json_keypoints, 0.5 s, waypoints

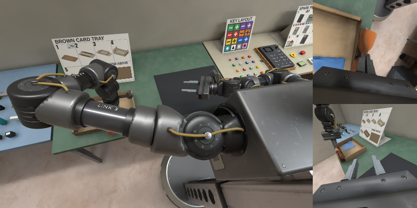R 385 140 996, 41 84 -35, 90 -44 0, 41. L 294 500 907, -30 -2 -96, -95 -6 30, 3. Base. Camera -16 389 1606, 47 -12 -88, -18 -98 4
{"right": {"points": [335.9, 39.2, 1037.1, 358.0, 153.7, 995.6, 412.6, 127.0, 995.6]}, "left": {"points": [329.4, 501.5, 1021.6, 283.1, 498.9, 910.3, 304.7, 500.2, 903.6]}, "base": [0.0, 0.0, 0.000]}

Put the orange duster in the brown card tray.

{"right": {"points": [336.2, 39.0, 1037.0, 358.2, 153.5, 995.5, 412.9, 126.9, 995.5]}, "left": {"points": [391.6, 505.4, 986.1, 343.2, 502.3, 875.6, 366.6, 503.9, 868.1]}, "base": [0.1, 0.0, 0.000]}
